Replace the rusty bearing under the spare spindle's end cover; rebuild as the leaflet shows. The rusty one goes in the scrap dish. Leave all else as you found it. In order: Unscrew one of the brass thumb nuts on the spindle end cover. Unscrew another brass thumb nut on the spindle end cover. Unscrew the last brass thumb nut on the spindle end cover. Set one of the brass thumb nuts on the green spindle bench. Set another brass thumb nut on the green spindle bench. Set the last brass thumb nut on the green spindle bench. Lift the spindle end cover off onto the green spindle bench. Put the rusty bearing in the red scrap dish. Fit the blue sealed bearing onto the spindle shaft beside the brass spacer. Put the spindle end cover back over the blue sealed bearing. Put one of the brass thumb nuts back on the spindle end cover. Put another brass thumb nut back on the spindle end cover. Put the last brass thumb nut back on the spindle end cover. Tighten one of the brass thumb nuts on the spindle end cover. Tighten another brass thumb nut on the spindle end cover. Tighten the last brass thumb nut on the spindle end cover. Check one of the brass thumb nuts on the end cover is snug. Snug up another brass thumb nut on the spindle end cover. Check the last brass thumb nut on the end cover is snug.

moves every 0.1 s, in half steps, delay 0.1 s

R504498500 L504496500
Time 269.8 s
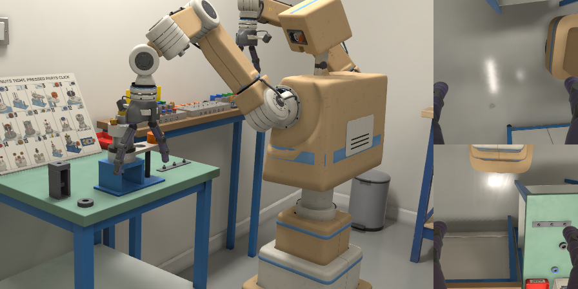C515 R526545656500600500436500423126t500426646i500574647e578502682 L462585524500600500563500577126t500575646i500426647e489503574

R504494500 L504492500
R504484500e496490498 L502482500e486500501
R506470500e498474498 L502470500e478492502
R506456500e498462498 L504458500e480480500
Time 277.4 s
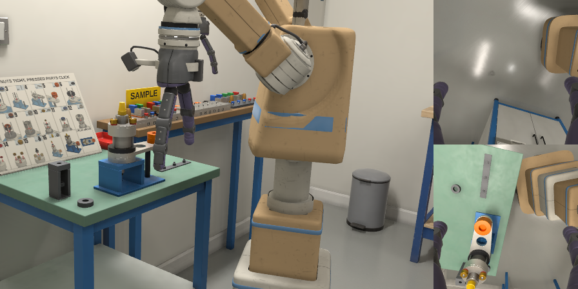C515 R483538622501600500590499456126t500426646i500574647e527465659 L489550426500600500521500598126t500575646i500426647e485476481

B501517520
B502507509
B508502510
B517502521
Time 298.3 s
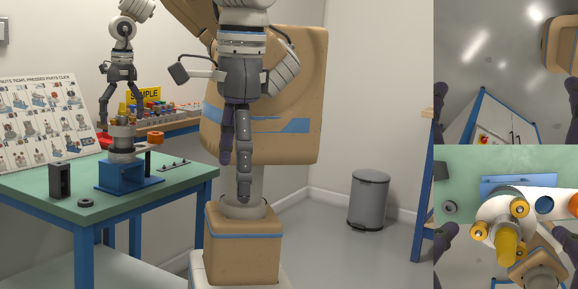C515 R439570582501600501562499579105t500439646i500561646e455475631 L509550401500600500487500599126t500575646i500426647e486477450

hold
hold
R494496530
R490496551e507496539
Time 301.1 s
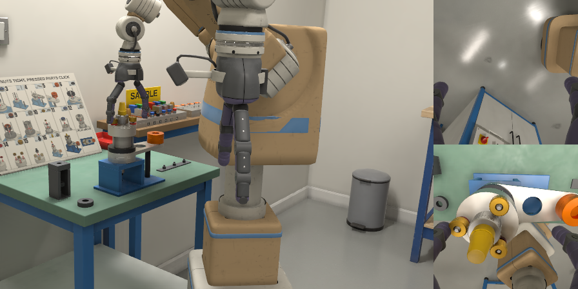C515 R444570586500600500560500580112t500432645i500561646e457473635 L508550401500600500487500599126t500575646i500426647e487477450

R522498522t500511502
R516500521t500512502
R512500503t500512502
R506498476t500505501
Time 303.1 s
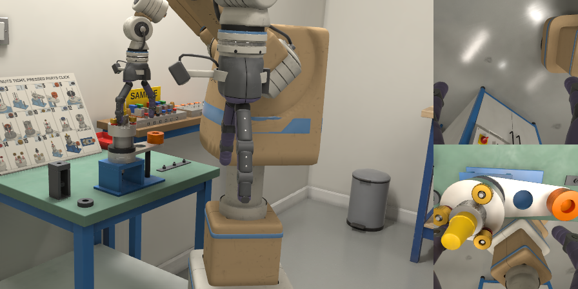C515 R448570589500600500559500581103t500441646i500561646e458472638 L509550401500600500487500599126t500575646i500426647e486477450

R479498464t500504501
R455498464t500497500
R461498481t500494500
R484498497
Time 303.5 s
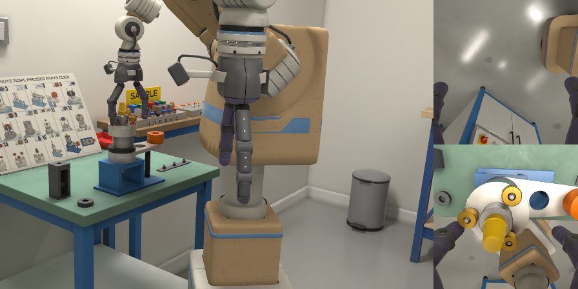C515 R442570582501600501559499581100t500444647i500561646e456473631 L509550401500600500487500599126t500575646i500426647e487477450

hold
hold
hold
hold
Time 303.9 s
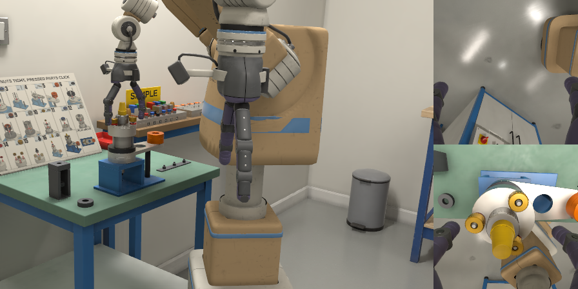C515 R442570582500600500559499581104t500440647i500561646e456474631 L509550401500600500487500599126t500575646i500426647e486477450

R502498500
R504498500
hold
hold
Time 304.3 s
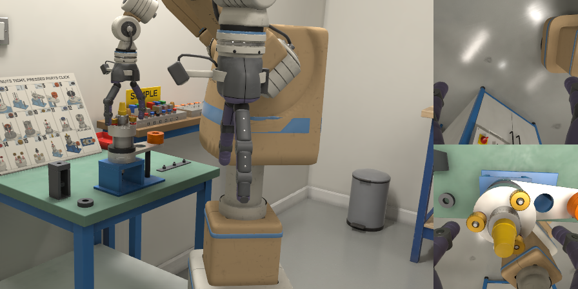C515 R442570582500600501559499581104t500440647i500561646e456474630 L509550401500600500487500599126t500575646i500426647e487477450

hold
R485498531
R473496556e505500541
R490496549e507496537
R514498523e507494517
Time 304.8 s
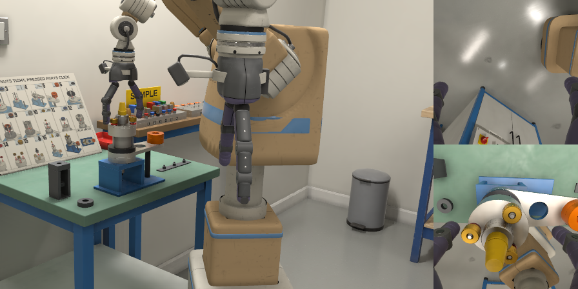C515 R438570588500600500559500581104t500440647i500561646e457473637 L508550401500600500487500599126t500575646i500426647e486477450

R524498498500500500500
R523498486
R528498482
R533496487t500504500
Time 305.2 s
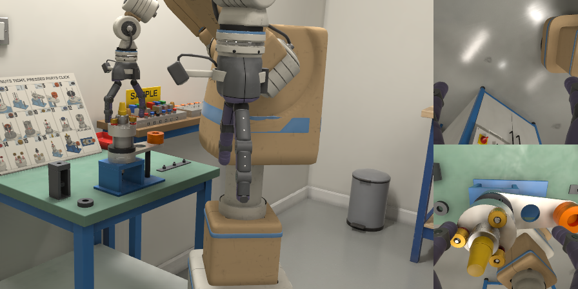C515 R441570589500600500560500580108t500436646i500561646e457473636 L508550401500600500487500599126t500575646i500426647e487477450

R534496501t500507501
R529498512t500509501
R520498520t500510502
R515498519t500511502
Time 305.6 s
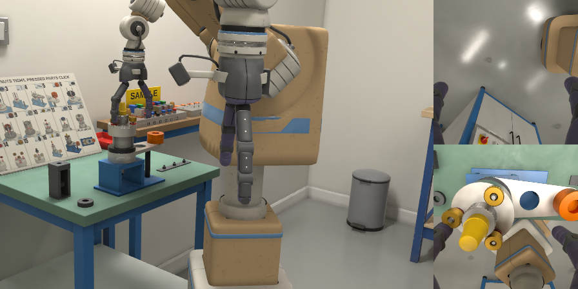C515 R447570587500600500559500581111t500433645i500561646e458472636 L509550401500600500487500599126t500575646i500426647e487477450

R510500501t500509501
R506500476t500503500
R479498464
R452498470t500496500
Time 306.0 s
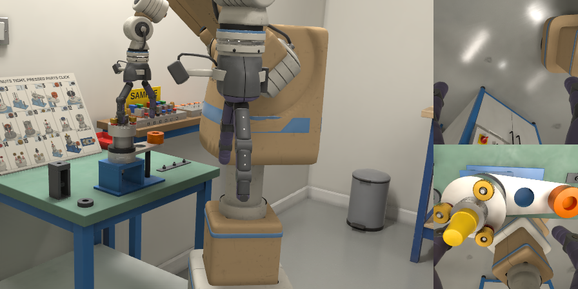C515 R449570587500600500559500581100t500444646i500561646e458472635 L508550401500600500487500599126t500575646i500426647e486477450

R445500510t500496500
R456500547t500496500e500502530
R488498549
R516496525
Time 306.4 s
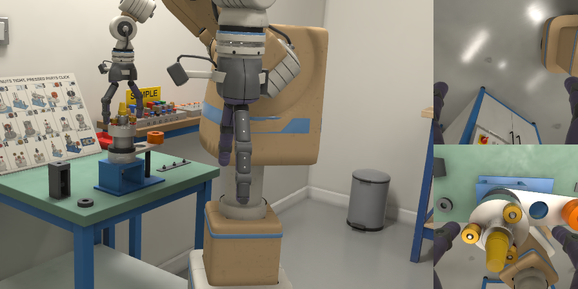C515 R439570587501600500559499581104t500440646i500561646e456474635 L508550401500600500487500599126t500575646i500426647e486477450

R526496498
R523498486
R528498482
R533498487t500504501
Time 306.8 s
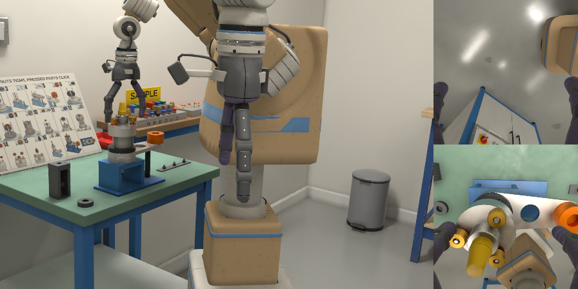C515 R441570588500600500560500580110t500434645i500561646e457473636 L508550401501600500487500599126t500575646i500426647e487477450

R534498499t500508501
R527498512t500510502
R520498522t500511502
R514500521t500511502
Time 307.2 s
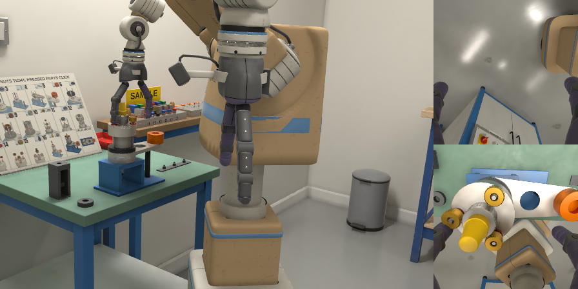C515 R447570587500600500559500581109t500434645i500561646e458472637 L509550401500600500487500599126t500575646i500426647e486477450

R512500501t500509501
R506498476
R481498464t500502500
R452498470t500496500
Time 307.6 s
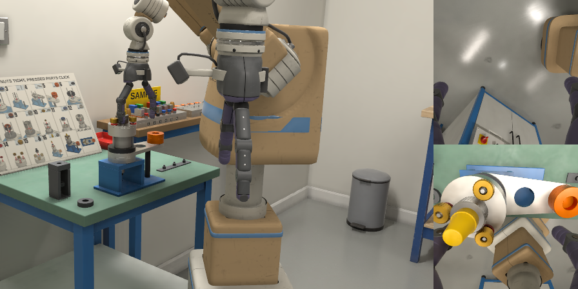C515 R449570587500600500559500581100t500444646i500561646e458472635 L508550401500600500487500599126t500575646i500426647e486477450

R445498510t500495500
R456498547e502504530
R488498547
R518498524
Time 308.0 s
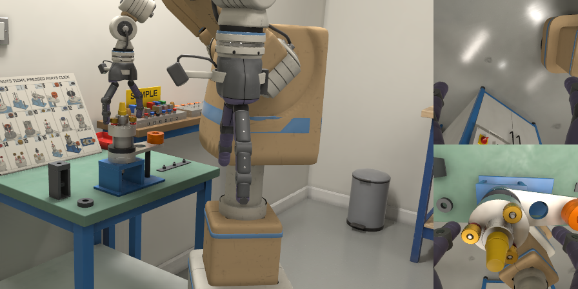C515 R439570587501600500559499581103t500440646i500561646e456474635 L508550401500600500487500599126t500575646i500426647e486477450

R526496498
R523498486t500499500
R528498482t500501500
R533496489t500504500
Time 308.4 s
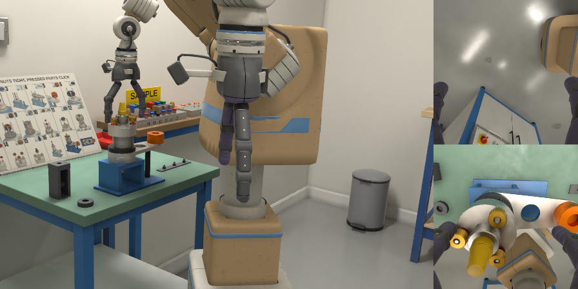C515 R441570589500600500560500580108t500436646i500561646e457473636 L508550401500600500487500599126t500575646i500426647e487477450

R532498501t500507501
R527498512t500509501
R520498522t500511502
R514500521t500511502
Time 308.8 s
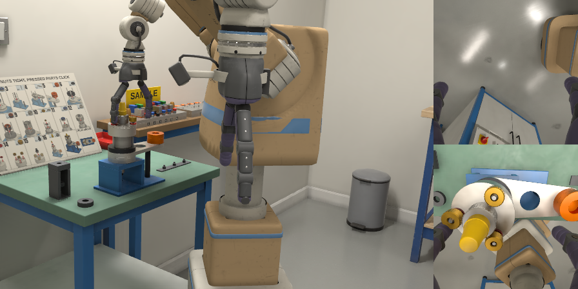C515 R447570587500600500559500581110t500434645i500561646e458472637 L509550401500600500487500599126t500575646i500426647e486477450

R512500501t500510502
R506498476
R479498464t500502500
R452498468t500496500
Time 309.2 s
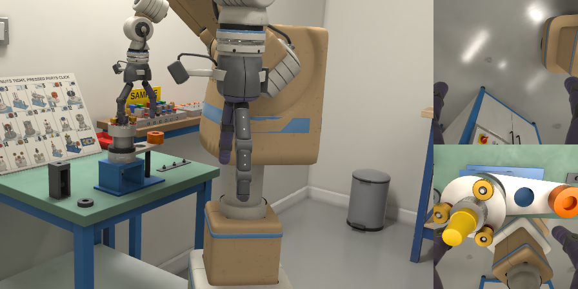C515 R448570586500600500559500581099t500445647i500561646e457472633 L509550401500600500487500599126t500575646i500426647e487477450

R445498508t500494499e492506495
R458498547
R488496547
R516498525
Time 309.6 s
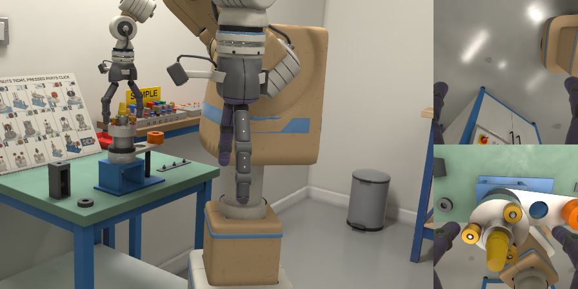C515 R438570588501600500559499581104t500439646i500561646e457473637 L508550401500600500487500599126t500575646i500426647e486477450

R524496498
R521498486
R528498482
R535498489t500504501
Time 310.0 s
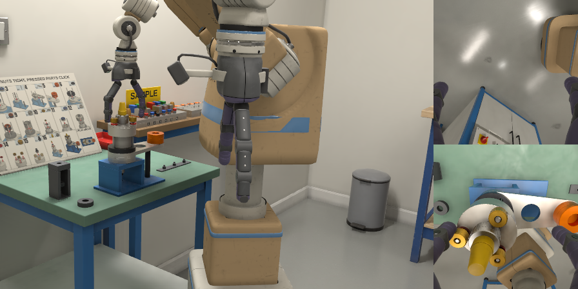C515 R441570588500600500560500580109t500434645i500561646e457472636 L508550401500600500487500599126t500575646i500426647e487477450

R532498503t500507502
R527498514t500509502
R518498522t500511502
R514500521t500512502
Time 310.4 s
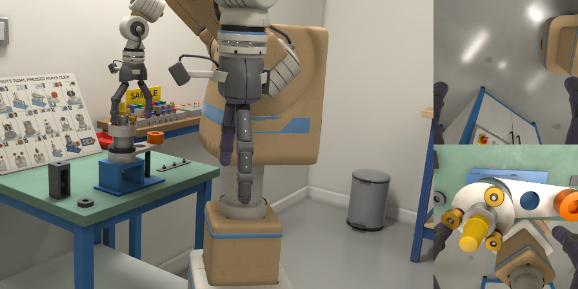C515 R447570587500600500559500581111t500433645i500561646e458472636 L509550401500600500487500599126t500575646i500426647e486477450

R512500501t500510502
R506498476t500505501
R481498462
R452498470t500496499e489508463
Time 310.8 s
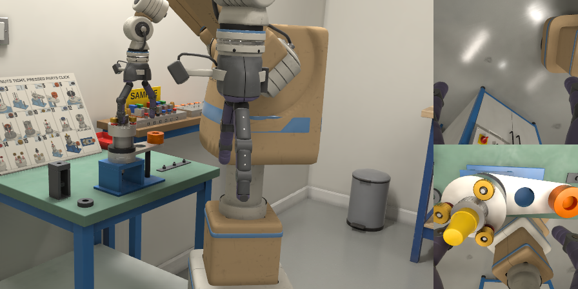C515 R448570585500600500559500581099t500445647i500561646e457472633 L508550401500600500487500599126t500575646i500426647e486477450

R445500510t500494499e494506498
R458498547
R488498549
R516496525
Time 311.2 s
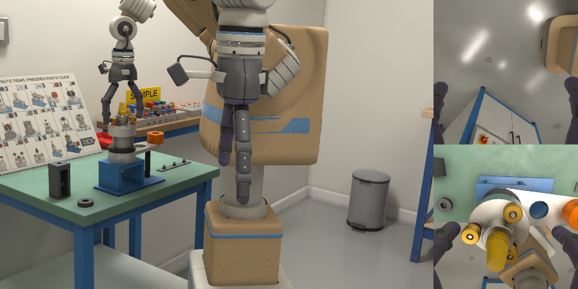C515 R438570588501600500559499581104t500440646i500561646e457473637 L508550401500600500487500599126t500575646i500426647e486477450

R526496498
R523498486
R528498482
R535496487t500504501
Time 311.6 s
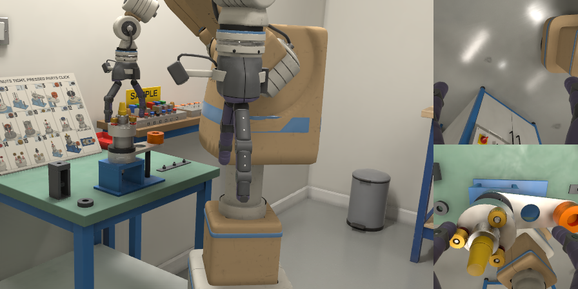C515 R441570588500600500560500580110t500434645i500561646e458472636 L508550401501600500487500599126t500575646i500426647e487477450

R534498501t500507501
R527500514t500509502
R518500522t500510502
R513498519t500511502
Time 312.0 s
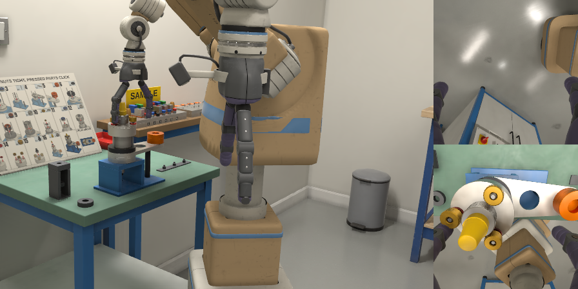C515 R447570587500600500559500581109t500435645i500561646e458472637 L509550401500600500487500599126t500575646i500426647e486477450

R512498501
R506498476
R481498464t500501500
R455498464t500496499
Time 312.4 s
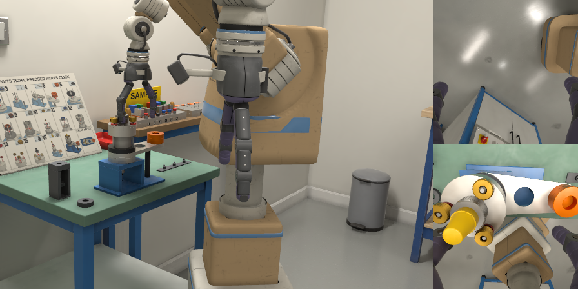C515 R449570587500600500559500581100t500444647i500561646e458472635 L508550401500600500487500599126t500575646i500426647e486477450

R461498481t500495499
hold
Rt500498500
R504498502
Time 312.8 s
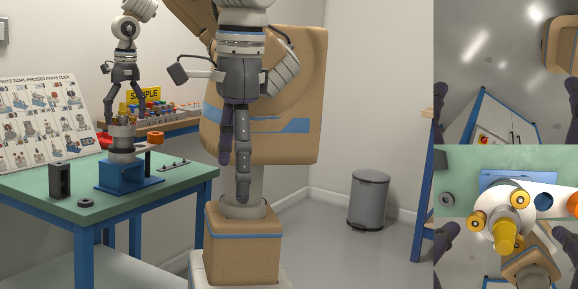C515 R442570582501600500559499581104t500440646i500561646e456473631 L508550401500600500487500599126t500575646i500426647e486477450

R500498506
R483500531e503498518
R472500554
R490498547
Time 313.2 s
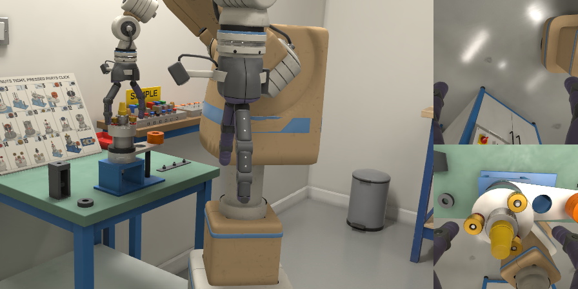C515 R440570585501600500559499581105t500439646i500561646e457473635 L509550401500600500487500599126t500575646i500426647e486477450

R516498523
R526498498
R523498486
R528498482
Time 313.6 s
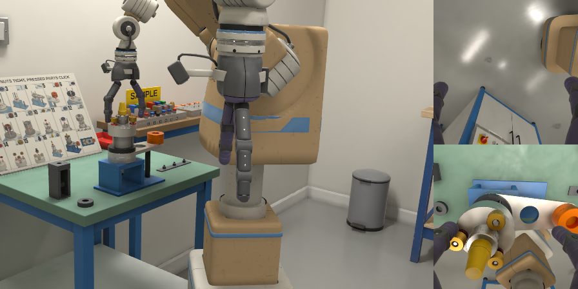C515 R440570590500600500560500580106t500437646i500561646e457473637 L509550401500600500487500599126t500575646i500426647e487477450

R533498489t500505501
R530498502t500508502
R523500514t500509502
R516500521t500509502
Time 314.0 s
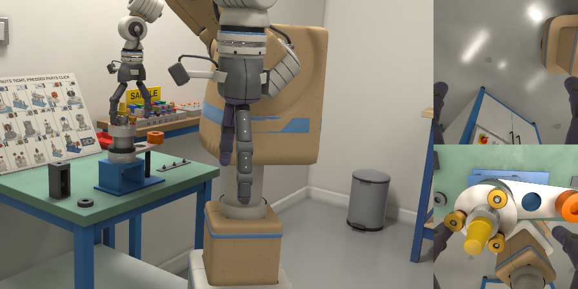C515 R446570586500600500559500581109t500435645i500561646e458472636 L509550401500600500487500599126t500575646i500426647e486477450

R513500519t500508501
R512500497
R508498475t500502500
R481496464t500499500
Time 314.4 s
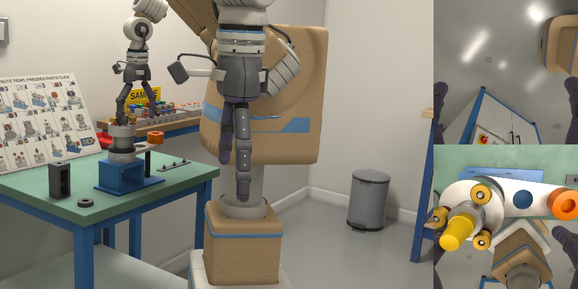C515 R449570588500600500559500581102t500442646i500561646e458472637 L508550401500600500487500599126t500575646i500426647e486477450

R453496466500498500500t500496500
R451498484500484500500e494506473
R468498501500468502500e501498488
R487496507498444502500e504494496
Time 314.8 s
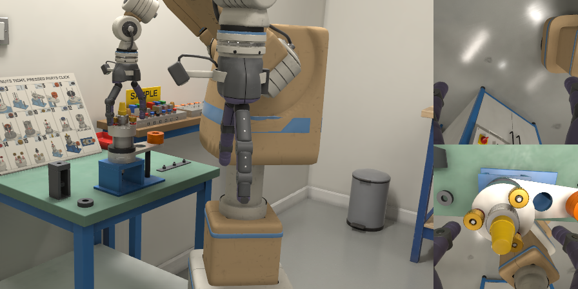C515 R441570582501600501556499583104t500440647i500561646e456473630 L508550401500600500487500599126t500575646i500426647e486477450

R500496504498428502500e506494496
R502498504500420502500
R502498502500416500500
R502498502500416500500
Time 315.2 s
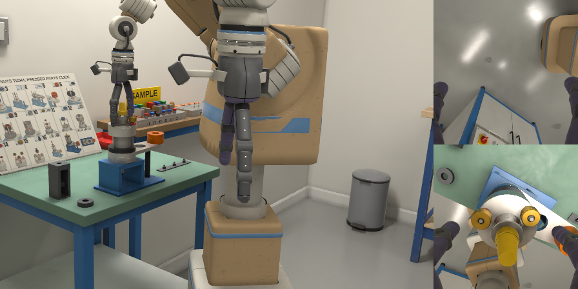C515 R440570582500600501503499600104t500440647i500561646e458471629 L509550401500600500487500599126t500575646i500426647e487477450

R502498504500424500500
R502498502500452500500
R502498502500482500500
hold
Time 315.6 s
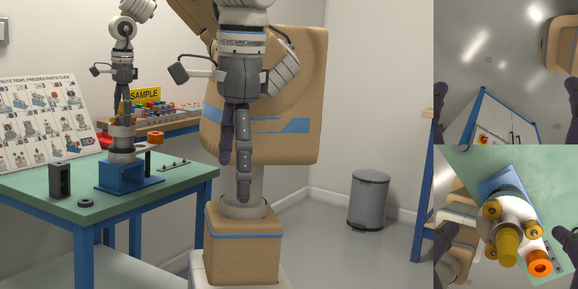C515 R440570582500600501461499592104t500440647i500561646e459470629 L509550401500600500487500599126t500575646i500426647e486477450

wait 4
R502498504
hold
hold
hold
R528498498e508492495
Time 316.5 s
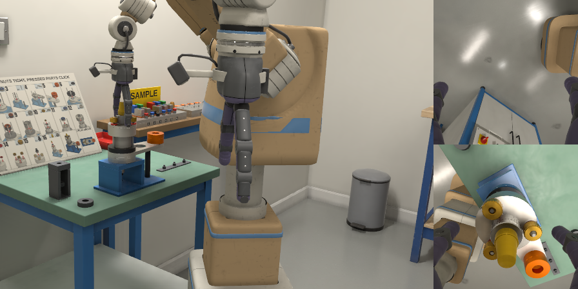C515 R440570582500600501459499591104t500440647i500561646e459471629 L509550401500600500487500599126t500575646i500426647e486477450

R551498492e513488491
R538496481
R510496477
R487498483
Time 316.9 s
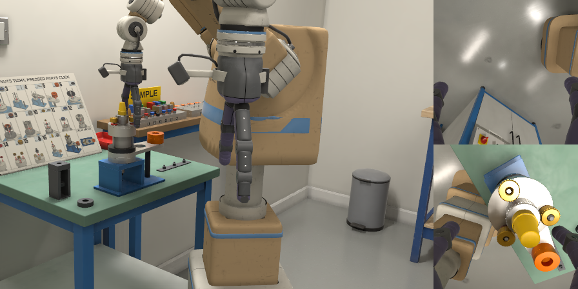C515 R446570579499600501459499591104t500440647i500561646e460469626 L509550401500600500487500599126t500575646i500426647e487477450

R479500492
R475498492
R475498484i500496501
R486496477i500492502
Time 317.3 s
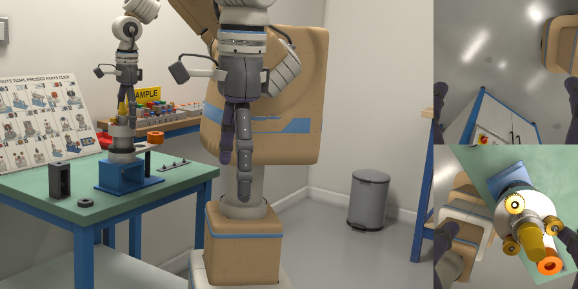C515 R442570577500600501460499592111t500440647i500567645e459471623 L509550401500600500487500599126t500575646i500426647e486477450

R498496476i500490502
R508496479i500487503
R512498481i500485503
R496498494498500500500i500483503
